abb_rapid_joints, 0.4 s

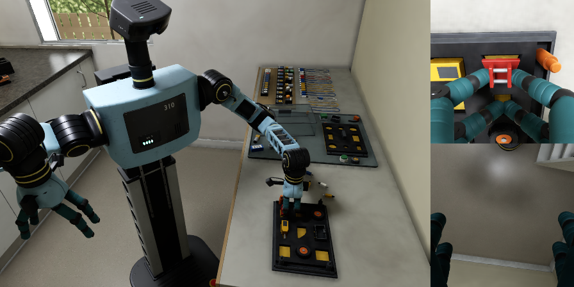R joints 146 84 -113 124 114 -113 -11, 328 -335 389, 0 0 -100, 57 82 0, 112, tips 19 -66 131, 19 66 131, -19 66 131, -19 -66 131. L joints -4 47 -8 116 -135 98 158, 373 330 50, 0 0 -100, -70 72 0, 16, tips 19 14 131, 19 -18 131, -19 -4 127, -19 7 128. Torso joints 751. Base. Camera 874 -287 881, -69 44 -58, 57 82 -5
T_ROB_R: MoveAbsJ [146.3,83.7,-113.5,123.7,114.1,-113.4,-11.3], vmax, fine, tool0;
T_ROB_R: g_MoveTo 111.7;
T_ROB_R: Set_thumb [18.6,-65.9,131.1];
T_ROB_R: Set_index [18.6,65.8,131.2];
T_ROB_R: Set_middle [-18.6,65.8,131.2];
T_ROB_R: Set_ring [-18.6,-65.7,131.2];
T_ROB_L: MoveAbsJ [-4.3,46.6,-7.5,115.7,-134.5,98.0,157.7], vmax, fine, tool0;
T_ROB_L: g_MoveTo 16.2;
T_ROB_L: Set_thumb [18.6,14.3,130.6];
T_ROB_L: Set_index [18.6,-18.1,131.1];
T_ROB_L: Set_middle [-18.6,-4.3,126.9];
T_ROB_L: Set_ring [-18.6,7.3,127.5];
Set_torso [750.8];
Set_base [0.0,0.0,0.0];

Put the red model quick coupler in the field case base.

T_ROB_R: Set_thumb [18.6,-65.8,131.2];
T_ROB_R: Set_index [18.6,65.7,131.2];
T_ROB_R: Set_middle [-18.6,65.7,131.2];
T_ROB_L: MoveAbsJ [-5.3,46.3,-8.0,114.8,-135.5,96.1,157.4], vmax, fine, tool0;
T_ROB_L: g_MoveTo 1.3;
T_ROB_L: Set_thumb [18.6,1.6,126.0];
T_ROB_L: Set_index [18.6,2.7,123.0];
T_ROB_L: Set_middle [-18.6,3.7,122.9];
T_ROB_L: Set_ring [-18.6,-1.6,123.5];
Set_base [-0.1,0.0,0.0];
